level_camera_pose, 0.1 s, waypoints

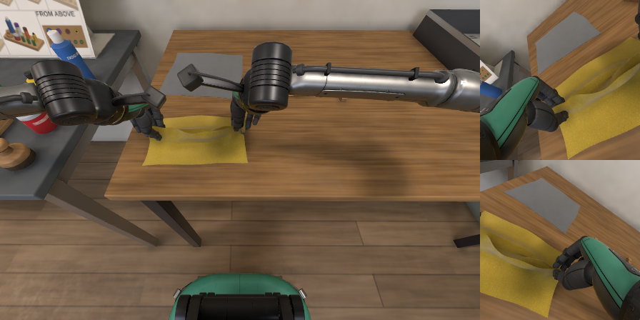R -8 334 321, -15 99 0, 0 0 100, 0, tips 15 42 123, 21 55 126, 4 55 125, -13 50 122, -27 52 110. L -199 354 313, 5 100 1, 0 0 -100, 0, tips 16 -38 124, 22 -52 125, 4 -51 125, -13 -47 122, -28 -49 109. Base. Head 0 43. Camera 388, 0 83 55, 100 0 0
R498583330485599500500500600000t500500500i500500500m500500500r500500500l500500500 L450588328505600501500500400000t500500500i500500500m500500500r500500500l500500500 B500500500 E500500

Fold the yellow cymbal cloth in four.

R498579329485599500499500600000t501517493i499489495m500496498r500501500l499501500 L450581328508600500500500400000t501480492i498512495m501505498r500499500l500499500 E501500
